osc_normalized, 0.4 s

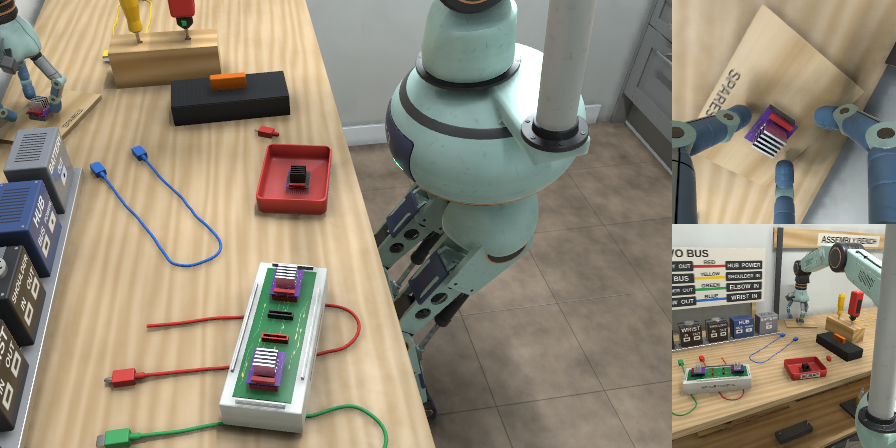R 659 -114 886, 0 0 -100, 95 -30 0, 60, tips 0 -39 147, 32 19 147, -32 19 146. Base. Camera 333 843 1444, -14 -71 -69, -98 19 0

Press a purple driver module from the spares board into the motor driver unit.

[0.003, -0.027, 0.001, 0.000, 0.000, -0.076, 0.13, 0.000, 0.000, 0.000, 0.000, 0.000, 0.000, 0.000, 0.000, 0.000, 0.000, 0.000, 0.000]
